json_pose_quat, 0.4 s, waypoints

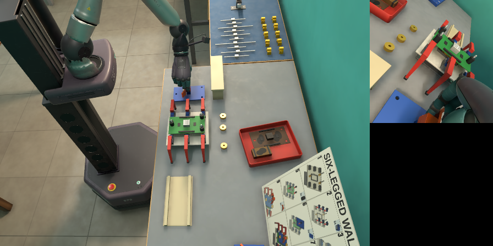R 445 -81 61, 0 0 -100, -17 -99 0, 7, tips 15 30 124, 15 60 126, 6 44 66, -10 40 58, -21 40 53. Base. Camera 426 -919 972, -2 58 -81, 98 -13 -12
{"arm": {"position": [0.445, -0.081, 0.061], "rotation": [0.001, 0.997, -0.083, 0.000], "gripper": 0.007, "thumb": [0.015, 0.030, 0.124], "index": [0.015, 0.060, 0.126], "middle": [0.006, 0.044, 0.066], "ring": [-0.010, 0.040, 0.058], "little": [-0.021, 0.040, 0.053]}, "base": [0.000, 0.000, 0.000]}

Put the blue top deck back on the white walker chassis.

{"arm": {"position": [0.440, -0.119, 0.138], "gripper": 0.000, "thumb": [0.016, 0.042, 0.121], "index": [0.017, 0.049, 0.122], "middle": [0.006, 0.045, 0.063], "ring": [-0.011, 0.042, 0.056], "little": [-0.021, 0.041, 0.051]}}
